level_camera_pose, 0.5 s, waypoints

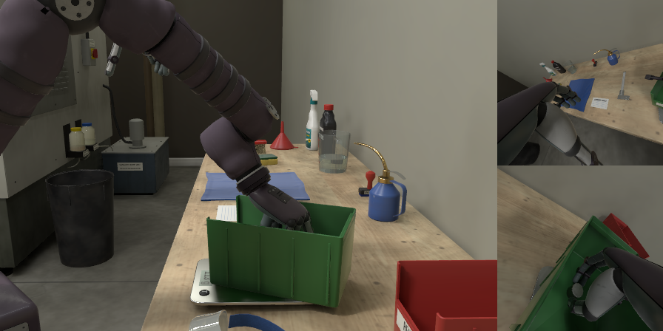R 67 365 761, 0 100 0, 93 0 -37, 27, tips 14 21 139, 24 63 140, 6 64 140, -9 37 58, -23 35 52. L -233 24 961, 0 100 0, -69 0 -72, 114, tips 15 24 137, 21 -109 141, 4 -109 141, -13 -110 136, -28 -111 118. Camera 411, 0 23 97, 100 0 0
R517591440500600500593500463027t500500500i500500500m500500500r500500500l500500500 L442506490500600500431500428114t500500500i500500500m500500500r500500500l500500500

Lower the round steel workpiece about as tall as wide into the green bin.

R517590440500600500593500463032t500497500i500503500m500502500r500495511l501497509
